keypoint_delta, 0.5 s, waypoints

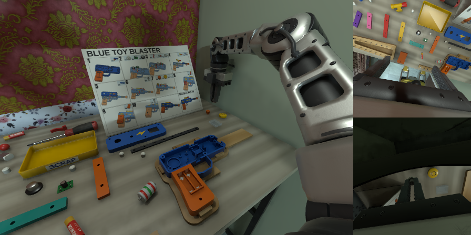R 167 247 595, 0 100 1, 55 0 -84, 11. L -297 5 123, 0 100 0, 82 0 58, 110. Base. Head -35 30. Camera 308, 0 50 87, 100 0 0

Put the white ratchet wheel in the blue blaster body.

R454472387494500482508499512 L500500500 B500500500
